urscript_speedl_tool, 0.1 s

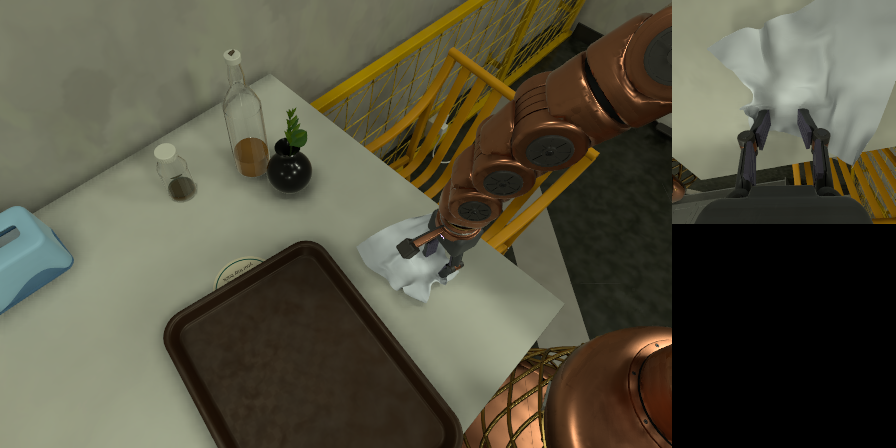R 211 703 352, 0 100 0, -51 0 86, 41. Camera 718, 3 86 52, 100 -4 0

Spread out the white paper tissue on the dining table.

speedl(in_tool([0.000, -0.048, 0.021, 0.00, 0.00, 0.00]), a=5)
rq_move(41)
